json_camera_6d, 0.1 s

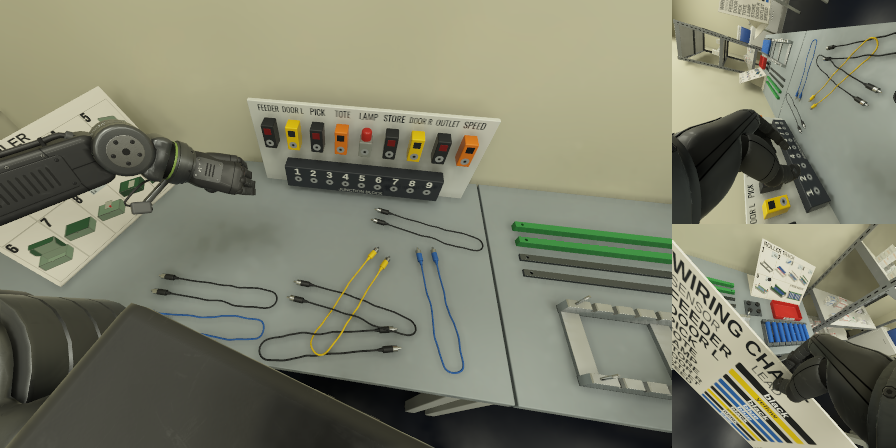R 760 263 131, -16 65 74, 80 -35 48, 0, tips 12 34 104, 17 44 105, 4 43 104, -10 41 102, -23 41 91. L -180 -64 565, 9 8 99, -98 -14 10, 14, tips 13 -21 104, 12 -58 106, 5 -37 63, -8 -34 55, -18 -33 50. Base. Head 23 54. Camera 1533, 0 -58 -81
{"right": {"position": [0.760, 0.263, 0.131], "rotation": [-0.574, -0.670, 0.470, 0.803, -0.349, 0.483], "gripper": 0.000, "thumb": [0.012, 0.034, 0.104], "index": [0.017, 0.044, 0.105], "middle": [0.004, 0.043, 0.104], "ring": [-0.010, 0.041, 0.102], "little": [-0.023, 0.041, 0.091]}, "left": {"position": [-0.180, -0.064, 0.565], "rotation": [-0.148, 0.987, -0.065, -0.985, -0.140, 0.105], "gripper": 0.014, "thumb": [0.013, -0.021, 0.104], "index": [0.012, -0.058, 0.106], "middle": [0.005, -0.037, 0.063], "ring": [-0.008, -0.034, 0.055], "little": [-0.018, -0.033, 0.050]}, "base": [0.000, 0.000, 0.000], "head": [0.400, 0.951]}

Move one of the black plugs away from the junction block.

{"right": {"position": [0.760, 0.262, 0.131], "rotation": [-0.574, -0.670, 0.471, 0.803, -0.348, 0.483], "gripper": 0.000, "thumb": [0.012, 0.064, 0.086], "index": [0.015, 0.021, 0.091], "middle": [0.004, 0.037, 0.100], "ring": [-0.010, 0.037, 0.100], "little": [-0.023, 0.041, 0.091]}, "left": {"position": [-0.126, -0.101, 0.544], "rotation": [-0.061, 0.948, -0.311, -0.998, -0.047, 0.052], "gripper": 0.014, "thumb": [0.013, -0.021, 0.105], "index": [0.012, -0.058, 0.106], "middle": [0.005, -0.037, 0.063], "ring": [-0.008, -0.034, 0.055], "little": [-0.017, -0.033, 0.050]}, "base": [0.000, 0.000, 0.000], "head": [0.400, 0.951]}
